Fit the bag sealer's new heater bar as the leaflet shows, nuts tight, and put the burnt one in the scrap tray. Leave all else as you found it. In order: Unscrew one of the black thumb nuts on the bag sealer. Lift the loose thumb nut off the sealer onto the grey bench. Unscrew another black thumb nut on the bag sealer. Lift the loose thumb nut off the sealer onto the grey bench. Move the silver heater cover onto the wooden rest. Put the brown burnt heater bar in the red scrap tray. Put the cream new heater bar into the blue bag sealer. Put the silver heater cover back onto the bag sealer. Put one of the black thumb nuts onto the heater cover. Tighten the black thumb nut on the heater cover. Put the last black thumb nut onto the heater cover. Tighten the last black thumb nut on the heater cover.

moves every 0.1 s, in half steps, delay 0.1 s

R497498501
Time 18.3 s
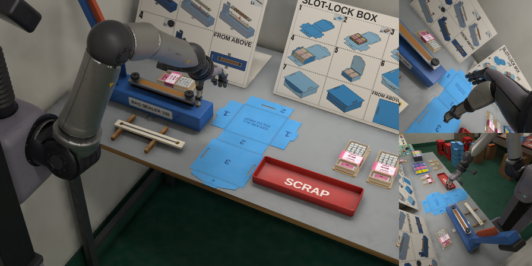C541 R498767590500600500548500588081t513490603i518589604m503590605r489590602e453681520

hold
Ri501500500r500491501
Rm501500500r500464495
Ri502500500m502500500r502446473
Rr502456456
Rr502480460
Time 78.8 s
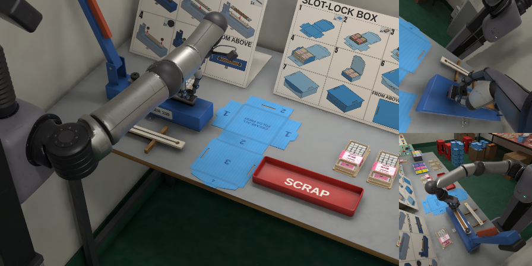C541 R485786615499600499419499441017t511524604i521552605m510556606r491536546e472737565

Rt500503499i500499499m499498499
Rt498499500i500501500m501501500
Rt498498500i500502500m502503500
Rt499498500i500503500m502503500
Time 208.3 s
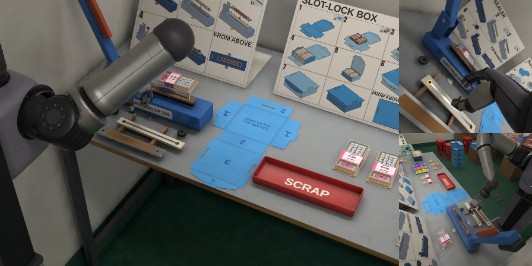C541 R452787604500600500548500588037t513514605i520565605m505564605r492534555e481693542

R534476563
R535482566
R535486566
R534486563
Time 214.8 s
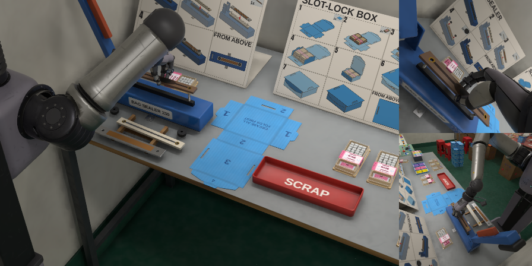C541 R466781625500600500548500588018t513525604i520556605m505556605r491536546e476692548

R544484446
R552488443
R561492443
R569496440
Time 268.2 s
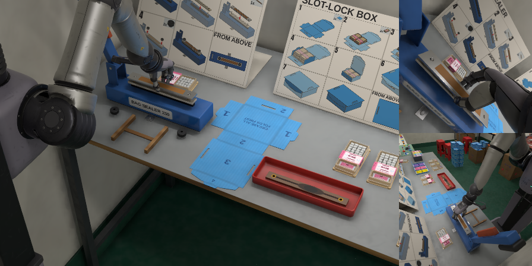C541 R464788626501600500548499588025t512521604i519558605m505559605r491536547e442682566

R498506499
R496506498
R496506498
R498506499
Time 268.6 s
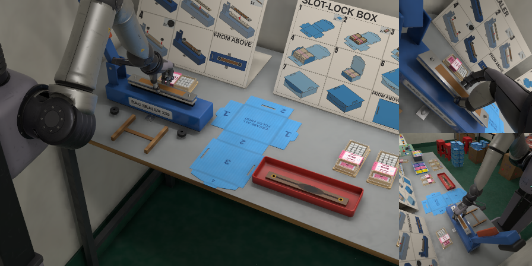C541 R464789626501600500548499588025t512521604i519558605m505559605r491536547e442683566

R500506500
R500504500
hold
R498500499
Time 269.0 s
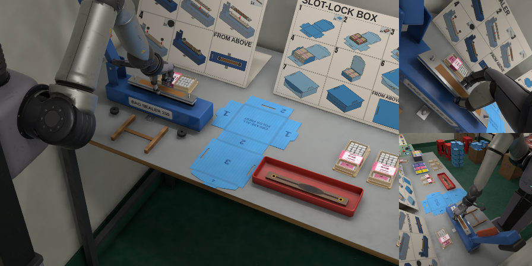C541 R465790626501600500548499588025t512521604i519558605m505558605r491536547e443684567

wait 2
Rt501508498i500496499m500496498
Rt500501500i500499500m500499500
Rt500499500i500502500m500501500
R498500499t500498500i500503500m500503500
Rt500497500i500504500m500504500
Rt500493500i500506500m500507500r500499502
Rm500505500r500498505
Rr501498506
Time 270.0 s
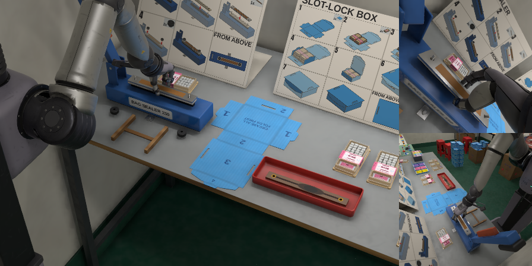C541 R464790626501600500548499588034t512516604i520563605m505563605r491536547e443684567

Rt501498500r501499505
Rr500500504
Rr500500502
hold
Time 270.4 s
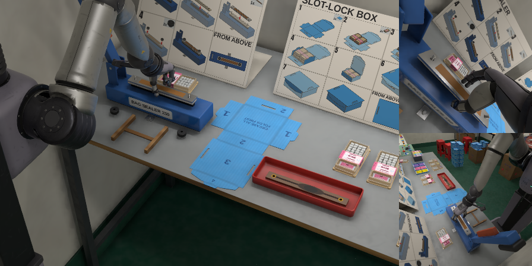C541 R464790626501600500548499588042t513512604i520566605m505566605r492534555e443684567

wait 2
R498494499t500503500i500499500m500499500
R498490499t500509500i500496500m500497500r500500499
R498484499t500504500i500499500m500499500r500500501
R498480499t500509499i500495500m500495500r500500499
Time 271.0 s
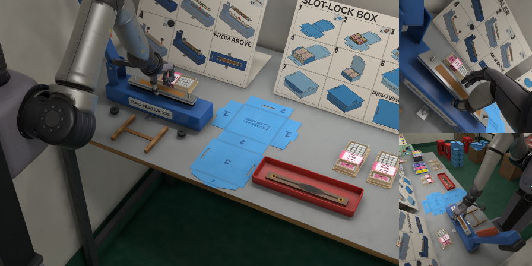C541 R464789626501600500548499588035t513517604i520564605m505565605r492534555e443683567

R498478499t500496500i500501500m501500500r500500501
R499476497
R499474497500494500500
R499472497500488500500
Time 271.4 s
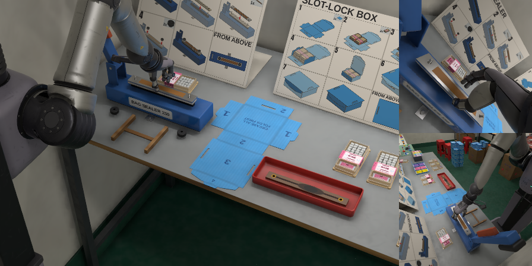C541 R464786626501600500548499588036t513515604i520564605m506564605r492534555e441681566

R500472496500478500500t500499500
R504472491500472500500
R507476486497466501500
R510478480500462500500
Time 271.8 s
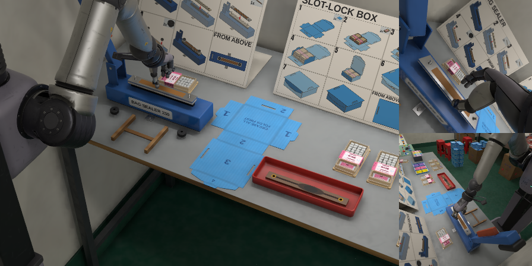C541 R465782625501600500537500593038t513514604i520565605m506565605r492534556e445678561

R510484474500460500500
R512490470500460500500
R512496466500460500500
R514500467500458500500
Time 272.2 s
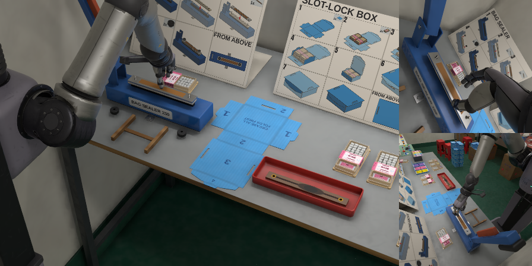C541 R467779621501600500515500599038t513514604i520565605m506565605r492534556e458677553

R514500467500456500500
R516502468499456502500
R516502468499456502500
R516504466500456500500
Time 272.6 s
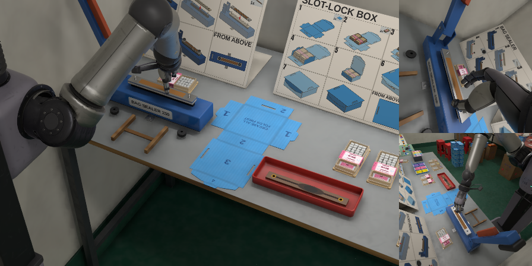C541 R470780615501600500490500600038t513514604i520565605m506565605r492534556e470681543

R515504465500454500500
R514502467500454500500
R516502468500454500500
R516502468500454500500
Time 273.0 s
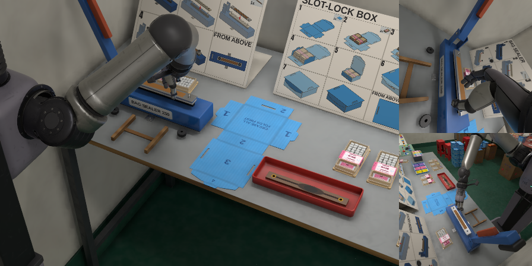C541 R472780610501600500465500594038t513514604i520565605m506565605r492534556e480687534

R516502466500454500500e530534466
R515502465500454500500e525532472
R515504465500454500500
R514508467500454500500
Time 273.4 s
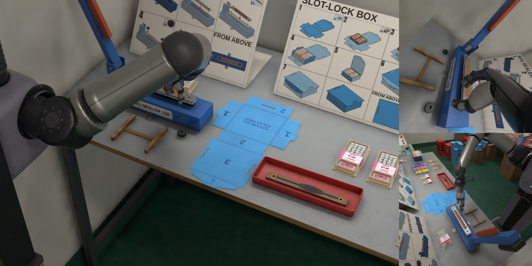C541 R475781604500600501441500581038t513514604i520565605m506565605r492534556e486693528

R514514471497454501500
R512522475497456501500
R507526481498456499500
R504530487500460500500
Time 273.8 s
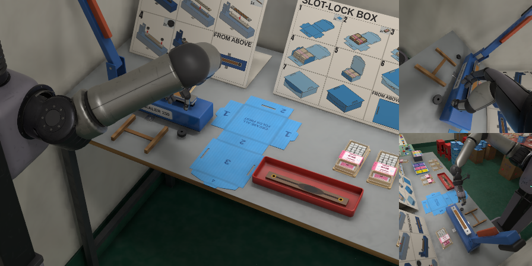C541 R478784599500600500422500563038t513514604i520565605m506565605r492534556e489699526

R502532492500468500500
R500534496500480500500
R498534499
R497532501
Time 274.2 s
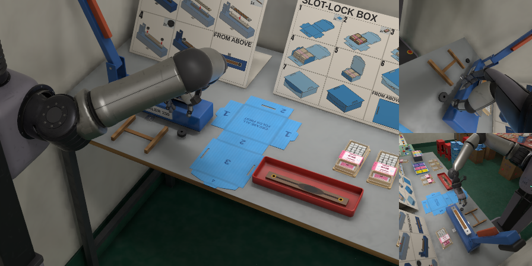C541 R479789598500600500413500549038t513514604i520565605m506565605r492534556e490704529

R497530501
R497528501
R498526499
R498524499
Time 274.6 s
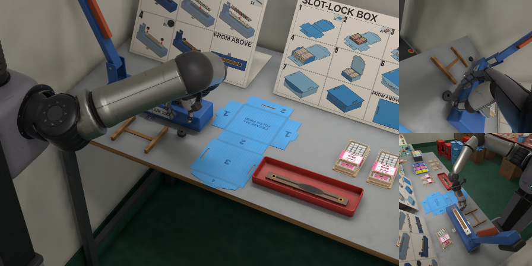C541 R479794598500600500412500548038t513514604i520565605m506565605r492534556e490707531

R498524499
R497522501
R497520501
R496518498
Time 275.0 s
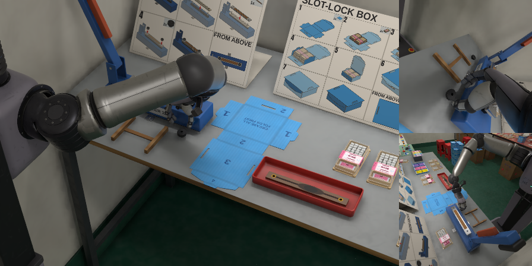C541 R479799598500600500412500548038t513514604i520565605m506565605r492534556e491709532

R496518498
R496516498
R497510501
hold
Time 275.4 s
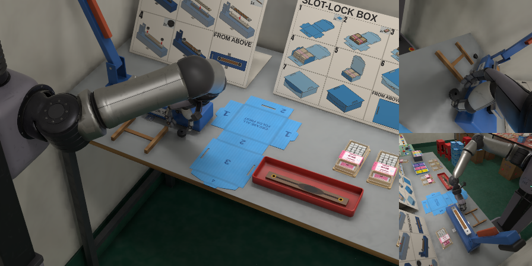C541 R478802598500600500412500548038t513514604i520565605m506565605r492534556e491711533

hold
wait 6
R498502499
R498508499
R499514497
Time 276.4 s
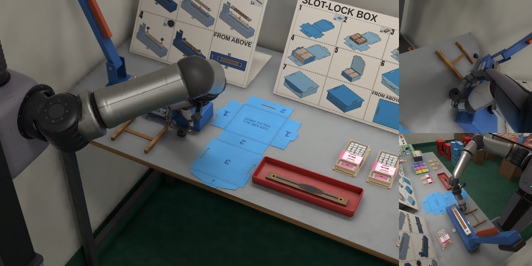C541 R478802598500600500412500548038t513514604i520565605m506565605r492534556e491712533

R501516498
R501516498
R500516500
R498516499
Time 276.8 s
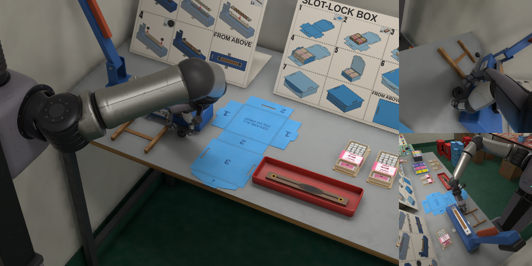C541 R479805598500600500412500548038t513514604i520565605m506565605r492534556e491713534

R498514499
hold
hold
hold
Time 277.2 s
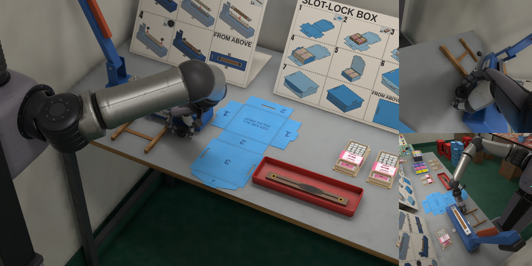C541 R479807597500600500412500548038t513514604i520565605m506565605r492534556e491715534

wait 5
Rr500499500
Rt500507500i500493500m500493500
R499498502t500512500i500488500m500489500r500500499
Ri500488500m500489500r500501500
Rt500501500i500499500m499500500
Rt501507498i500498499m499498499r500500499
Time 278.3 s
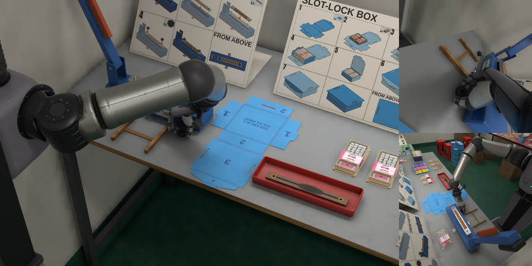C541 R479807598500600500412500548021t513522605i520556606m506556605r492534555e491715534

Rt501514496i499495498m499495498r500500497
Rt501515496i499493498m500493498
Ri499492498m500492498
Rr500500498
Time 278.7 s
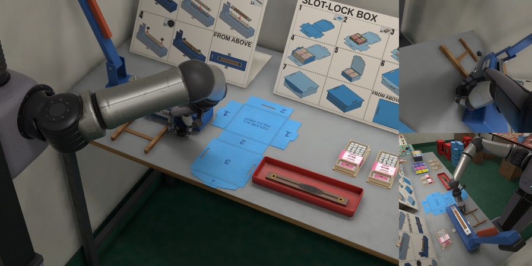C541 R479807598500600500412500548019t513524604i520556605m505556605r492534553e491715535

Ri499492498m500493497r500500498
Rr500500498
R498498499r500500498
hold
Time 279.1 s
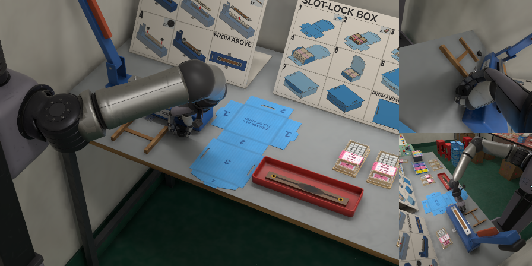C541 R479807598500600500412500548019t513524604i520555605m505555605r492534551e491715535

Rt501514496r500501498
hold
R498492499
R498484499r500501498
R498478499
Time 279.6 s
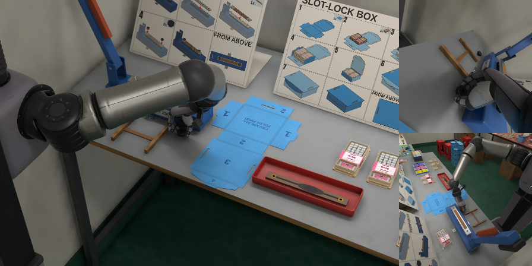C541 R479807598500600500412500548019t513524604i520555605m505555605r491535548e491715534

R498474499
R498472499
R497468501
R497466501
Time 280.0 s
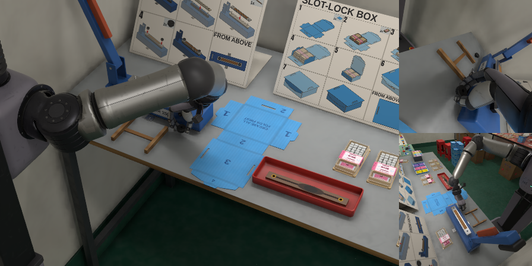C541 R479803597500600500412500548019t513524604i520555605m505555605r491536547e491713533

R496464500
R496462498
R496460498
R497456496
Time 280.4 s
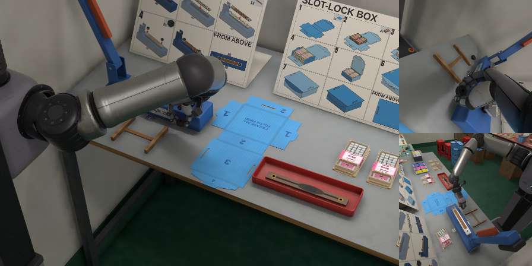C541 R479796597500600500412500548019t513524604i520555605m505555605r491536547e491708531

R498452499500498500500
R498452499500486500500
R496452498500474500500
R496452500500462500500
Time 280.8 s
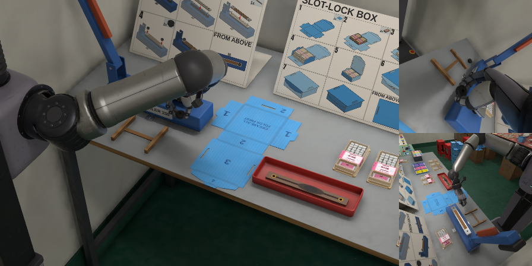C541 R479790597500600500411500545018t513524604i520555605m505555605r491536547e490705529

R497452501500456500500
R499452506500452500500
R501454512500452500500
R503462521498452499500
